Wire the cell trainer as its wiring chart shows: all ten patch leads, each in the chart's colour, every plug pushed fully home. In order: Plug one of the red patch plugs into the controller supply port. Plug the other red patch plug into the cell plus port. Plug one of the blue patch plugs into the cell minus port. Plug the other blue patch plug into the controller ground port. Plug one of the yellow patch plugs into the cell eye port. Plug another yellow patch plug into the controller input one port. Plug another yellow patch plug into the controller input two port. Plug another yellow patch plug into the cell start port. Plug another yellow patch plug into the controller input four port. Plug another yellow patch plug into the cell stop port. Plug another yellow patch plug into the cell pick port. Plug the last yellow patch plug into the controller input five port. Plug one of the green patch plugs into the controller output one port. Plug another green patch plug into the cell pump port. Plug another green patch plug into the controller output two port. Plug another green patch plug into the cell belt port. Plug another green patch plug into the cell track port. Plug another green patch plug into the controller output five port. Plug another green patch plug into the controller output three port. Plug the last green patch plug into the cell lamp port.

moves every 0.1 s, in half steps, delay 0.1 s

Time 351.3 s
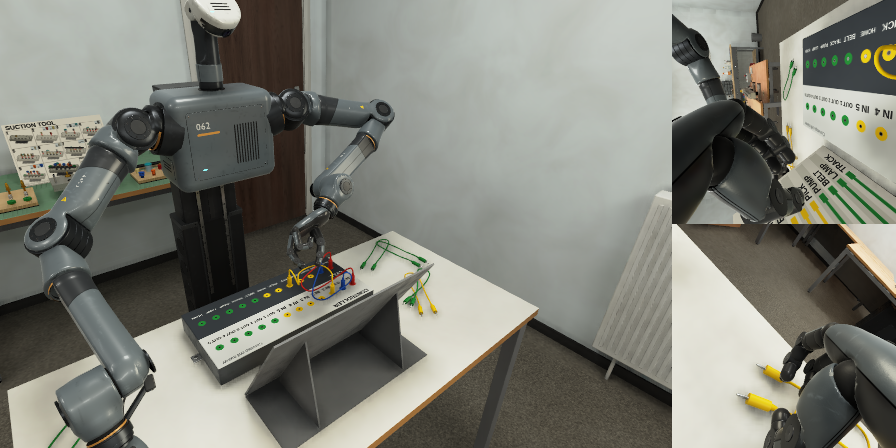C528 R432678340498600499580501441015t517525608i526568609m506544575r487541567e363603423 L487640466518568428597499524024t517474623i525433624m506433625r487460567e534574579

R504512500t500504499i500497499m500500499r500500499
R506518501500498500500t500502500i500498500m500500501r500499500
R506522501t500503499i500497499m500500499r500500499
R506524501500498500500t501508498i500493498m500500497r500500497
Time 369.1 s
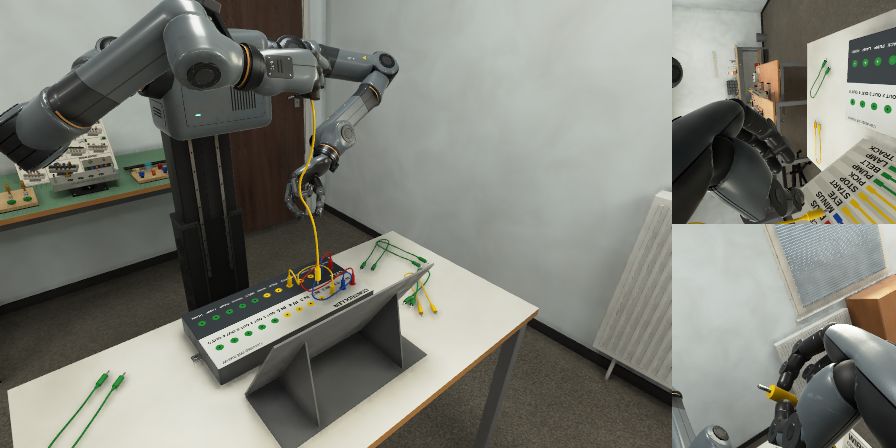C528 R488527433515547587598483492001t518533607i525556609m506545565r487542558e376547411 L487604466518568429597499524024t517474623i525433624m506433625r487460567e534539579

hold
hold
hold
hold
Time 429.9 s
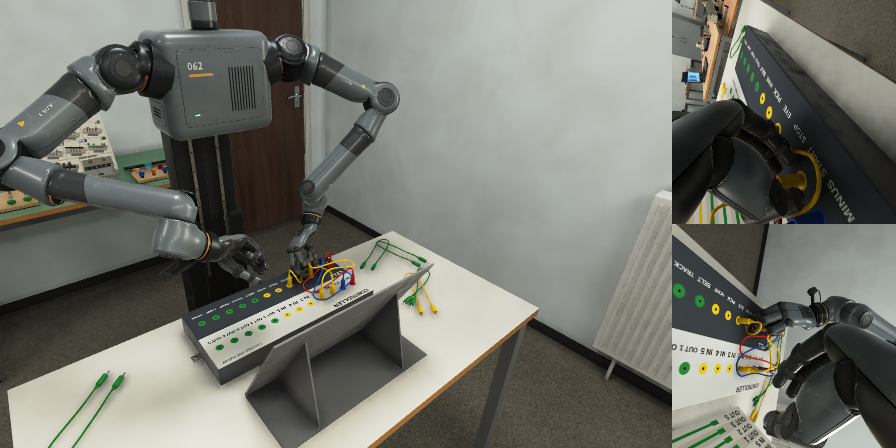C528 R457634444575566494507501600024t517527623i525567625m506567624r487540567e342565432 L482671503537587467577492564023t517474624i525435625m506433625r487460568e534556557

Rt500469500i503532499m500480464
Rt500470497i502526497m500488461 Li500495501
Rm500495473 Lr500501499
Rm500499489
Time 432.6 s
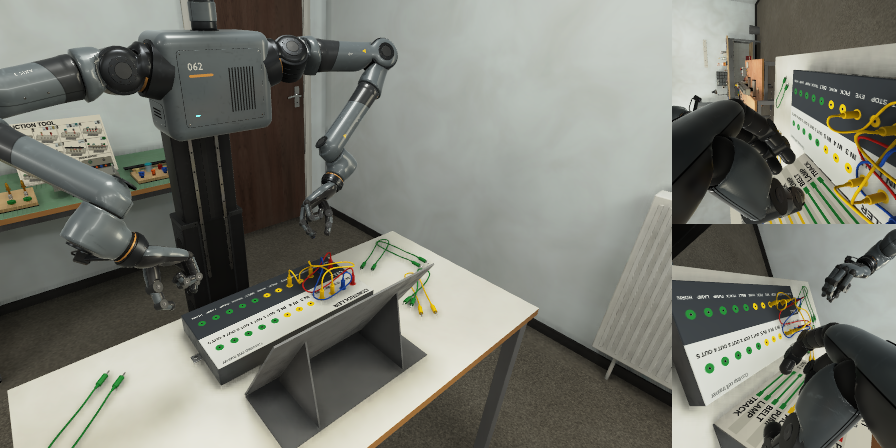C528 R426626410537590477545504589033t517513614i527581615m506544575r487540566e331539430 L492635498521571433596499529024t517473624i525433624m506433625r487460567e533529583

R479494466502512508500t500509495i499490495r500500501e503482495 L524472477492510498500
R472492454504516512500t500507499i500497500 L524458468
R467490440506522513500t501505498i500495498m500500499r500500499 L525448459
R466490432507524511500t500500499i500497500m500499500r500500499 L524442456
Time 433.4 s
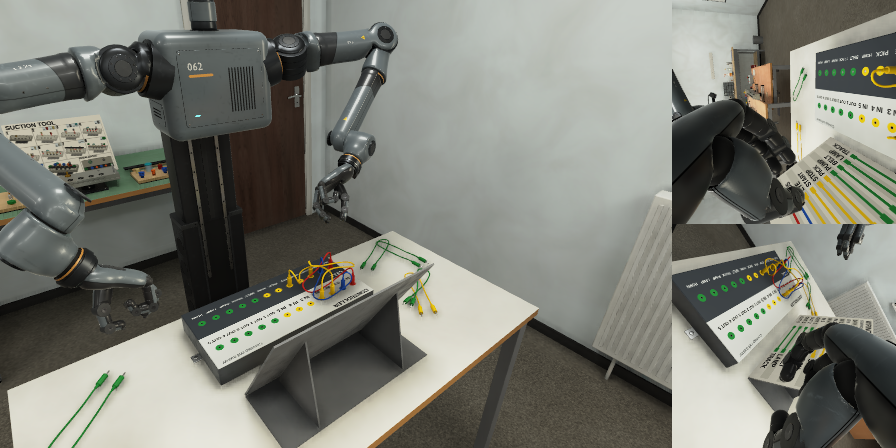C528 R413623386516597480569504572016t518523608i526568609m506543575r487540567e333536428 L502615483518568429597499523024t517473624i525433624m506433625r487460567e532519582

R475488433508524510500t500501500i500501500m500501500r500501500 L516436463e497470493
R478488433509524508500i500502501r500500501 L513440463
R478488428510524506500m500500501r500500501 L510442464e500480493
R481488425511524505500 L509436463
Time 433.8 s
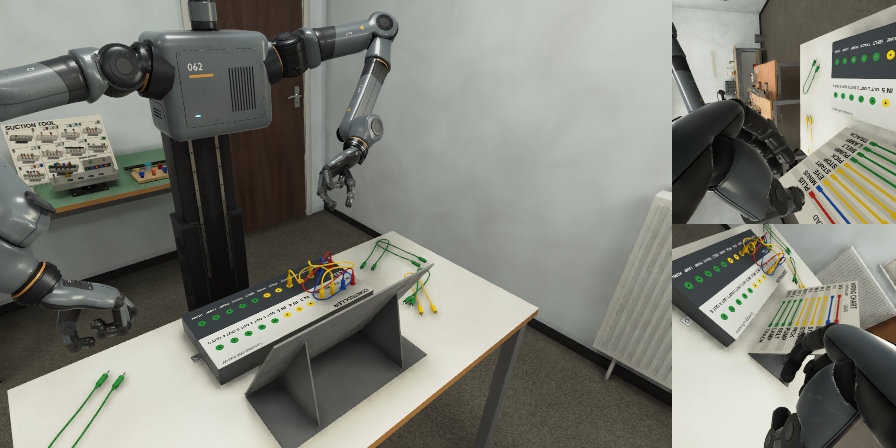C528 R408620371507599485581504559014t517525607i526567608m506544575r487541567e336539425 L505601475518568429597499523024t517473624i525433624m506433625r487460567e532512581

R483490424511524505500 L507434462e498478492
R485490425511524505500 L505434461
R486490431510524504500 L503440464e499484490
R488490439508520502500 L503446469
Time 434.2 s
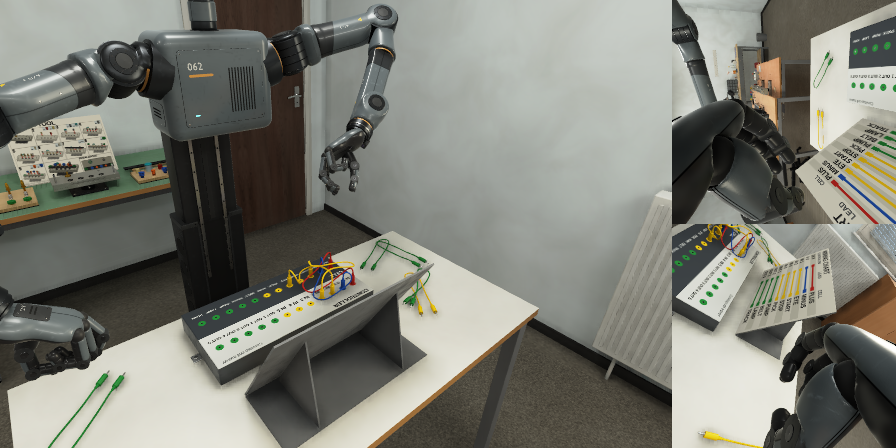C528 R404618354502600493590502544015t517524608i526568609m506544575r487541567e345544420 L507587467518568429597498523024t517473624i525433624m506433625r487460567e531507578

R491492450508516502500 L502458478
R495494462505512503500 L502468482
R499496476503508502500 L500478488e502500497
R499498490
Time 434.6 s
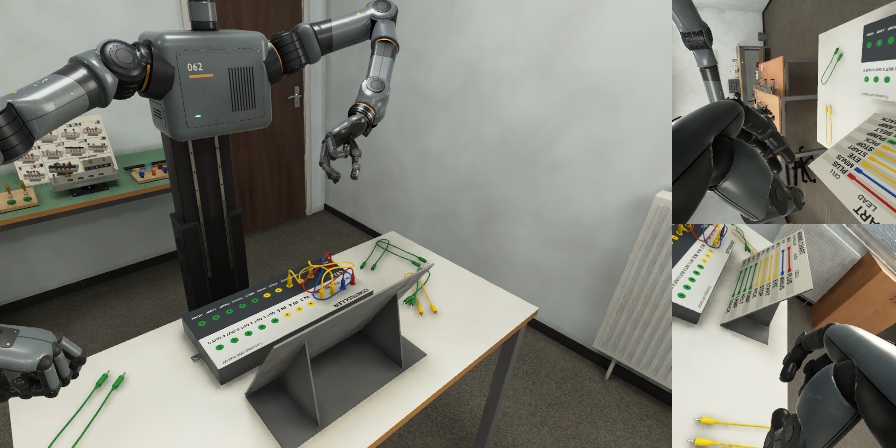C528 R402616344500600499594501533015t517524608i526568609m506544575r487541567e357547415 L507578462518568429597499523024t517473624i525433624m506433625r487460567e531504576

hold
hold
hold
R498502499
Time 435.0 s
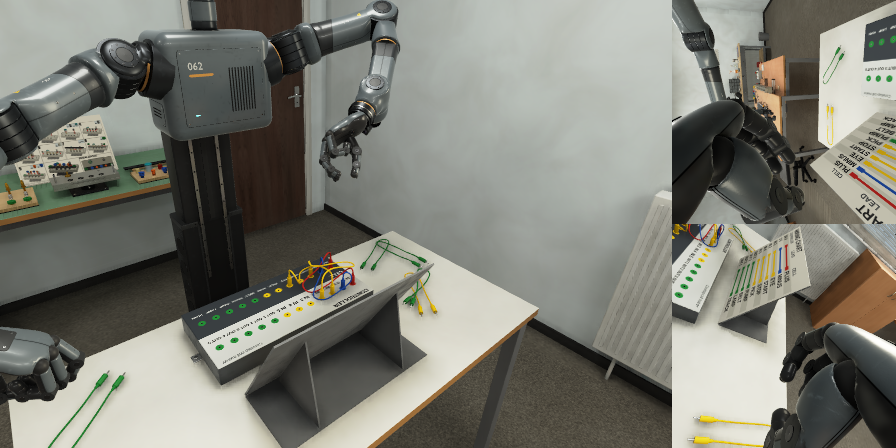C528 R402616344499600499595501533015t517524608i526568609m506544575r487541567e359547415 L507578462518568429597499523024t517473624i525433624m506433625r487460567e531504576

R498506499e497502501 L501506498e500506500
R501514498e496510500 L501516498e500516500
R503524499e497522501 L500524500e500526500
R500532500e499532502 L500532500e500534500
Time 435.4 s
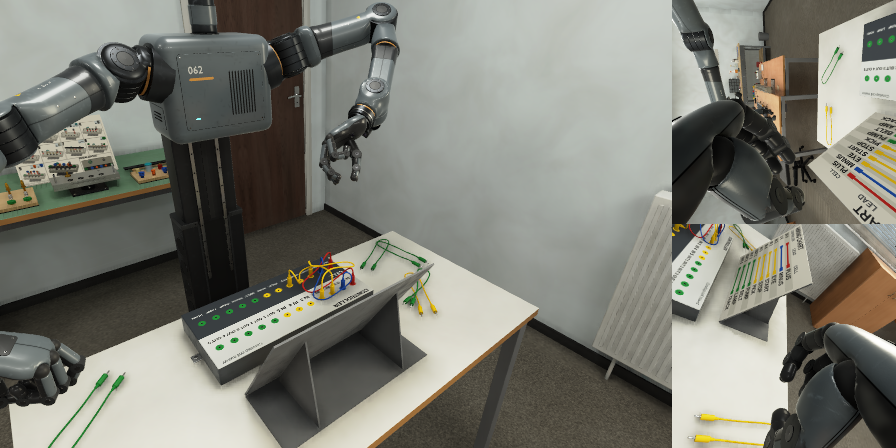C528 R402618344499600499595501532015t517524608i526568609m506544575r487541567e359548415 L507579461518568429597499523024t517473624i525433624m506433625r487460567e531506576

R500540500e499540502 L500540500e500542500
R500548500e499548502 L500548500e503548499
R500556500e502552501 L500556500e504552498
R500556500e504550500 L500556500e504550498
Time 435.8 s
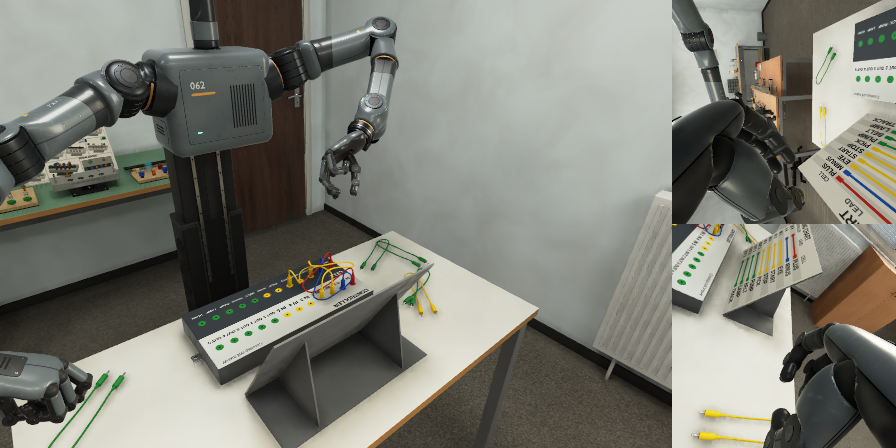C528 R402628344499600499595501532015t517524608i526568609m506544575r487541567e359557415 L507590461518568429597499523024t517473624i525433624m506433625r487460567e531515576

R500548500e502546501 L500548500e501546498
R500542500e497544501 L499542502e500544500
R500544500e497544501 L499544502e500546500
R500546500e499546502 L499546502e500546500
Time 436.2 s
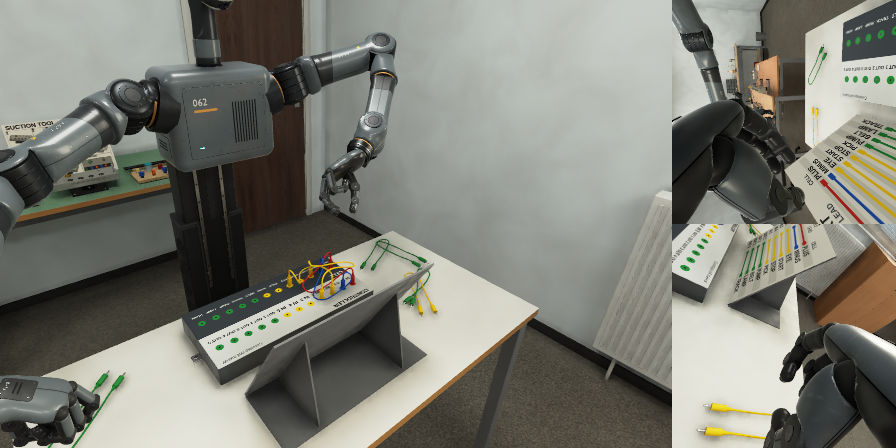C528 R402639344499600499595501533015t517524608i526568609m506544575r487541567e360567415 L507601461518568429597499523024t517473624i525433624m506433625r487460567e532525576

R500544500e499544502 L500546500e500544500
R500544500e497544501 L501544498e500544500
R500544500e497544501 L500544500e500546500
R500544500e499544502 L500544500e500544500
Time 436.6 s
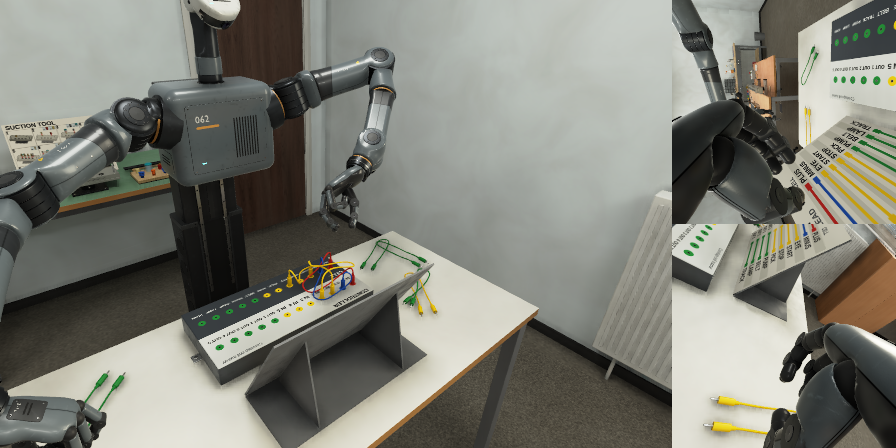C528 R402649344499600499595501532015t517524608i526568609m506544575r487541567e360577415 L507611461518568429597499523024t517473624i525433624m506433625r487460567e532535576

R500544500e497544501 L500542500e500544500
R500546500e499546502 L500546500e500546500
R500544500e497546501 L499546502e499546502
R500544500e497544501 L500544500e499546502
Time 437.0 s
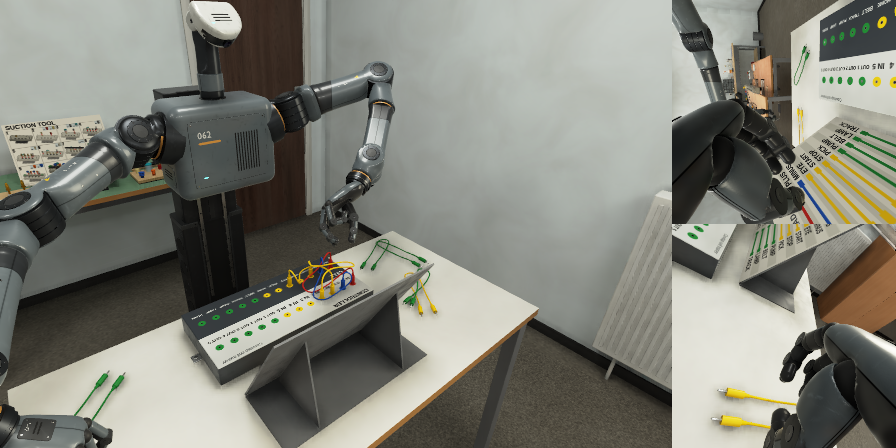C528 R402659344499600499595501532015t517524608i526568609m506544575r487541567e360587415 L507621461518568429597499523024t517473624i525433624m506433625r487460567e532545576

R500544500e497544501 L500542500e500544500
R500546500e499546502 L500546500e500544500
R500546500e499546502 L500546500e500546500
R500546500e499544502 L500546500e500546500
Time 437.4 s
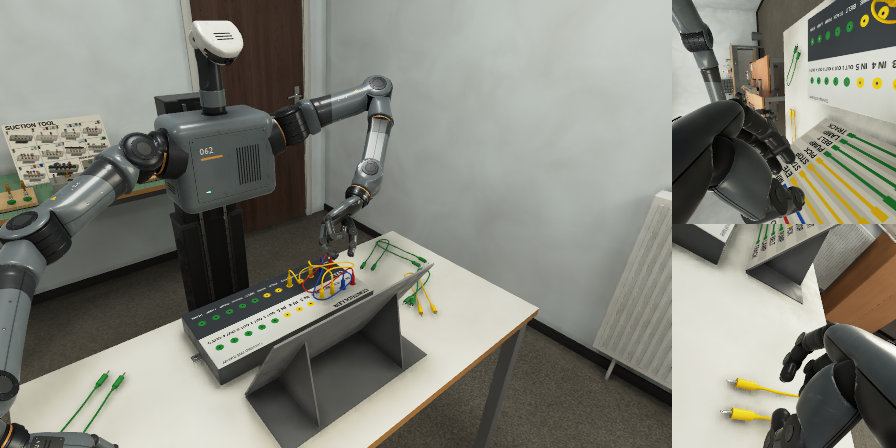C528 R402669344499600499595501532015t517524608i526568609m506544575r487541567e359597415 L507631461518568429597499523024t517473624i525433624m506433625r487460567e532555576

R500542500e497544501 L500542500e499544502
R500532500e493540500 L499534502e498540503
R500524500e493530500 L499524502e497530505
R500514500 L500514500
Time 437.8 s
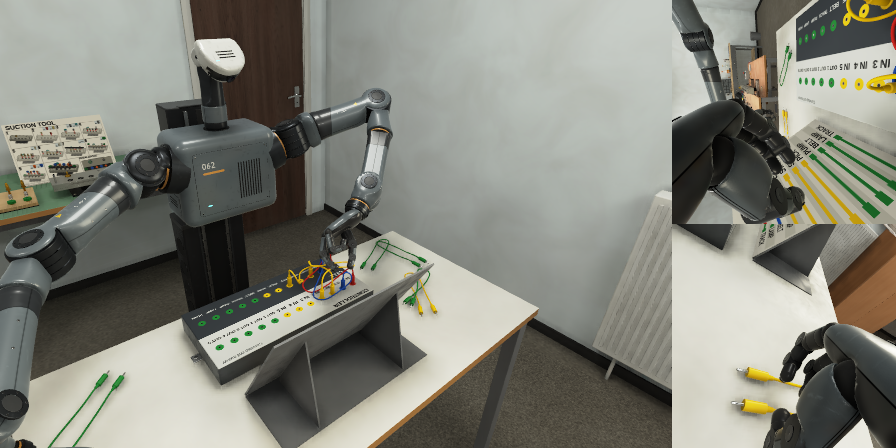C528 R402678344499600499595501533015t517524608i526568609m506544575r487541567e359607415 L507639461518568429597499523024t517473624i525433624m506433625r487460567e531565576

hold
hold
hold
hold
R499504502500498500500t500503500i500498500
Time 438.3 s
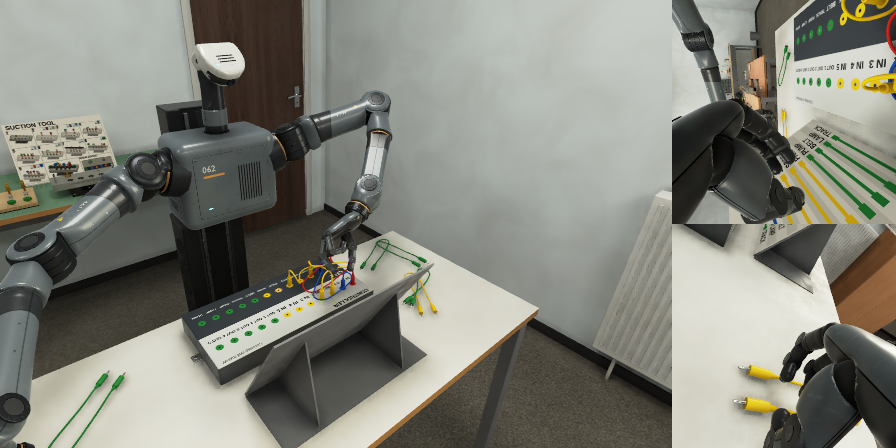C528 R402679344499600499595501533015t517524608i526568609m506544575r487541567e359609414 L507640461518568429597499523024t517473624i525433624m506433625r487460567e531567576

R498506503500494500500t500504499i500497499m500500499r500500499
R499510506500492500500t500502500i500498500m500501500r500499500
R500514504499490502500t500503499i500497499m500500499r500500499
R500518504499488502500t501508497i500493497m500500497r500500497
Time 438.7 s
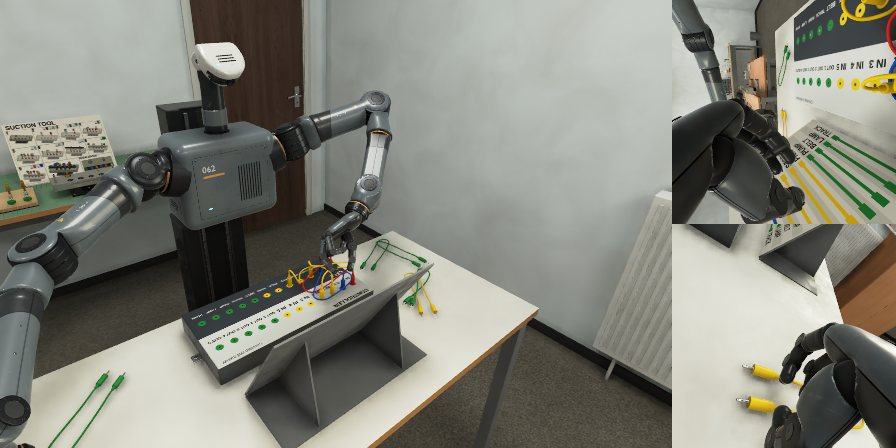C528 R402680344500600499593501536011t517527607i526565608m506544574r487540566e360609414 L507640461518568429597499523024t517473624i525433624m506433625r487460567e531567576

R498520503500488500500t500499500i500499500m500500501r500500501
R499524502500490500500i500503502
R499526502500492500500t499496502m500500502r500500502
R499526502
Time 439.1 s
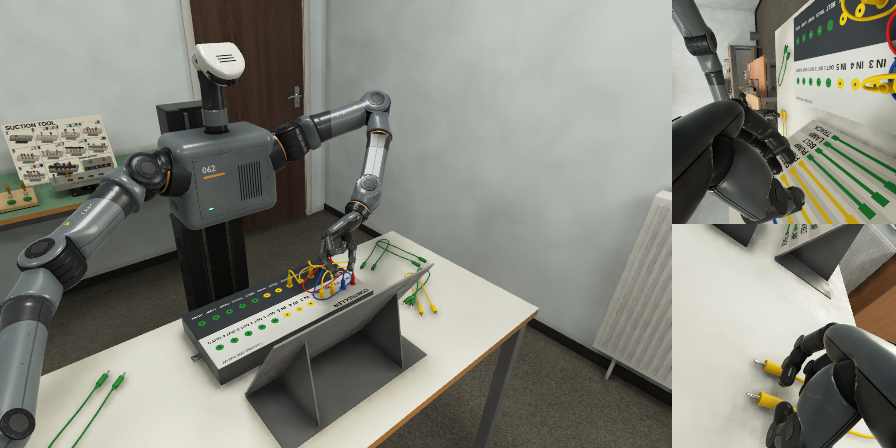C528 R401684345499600499590501544008t518529607i525563608m506544575r487540566e365611413 L507640461518568429597499523024t517473624i525433624m506433625r487460567e531567576

R499524502
R500518500
R502516501
L500500500
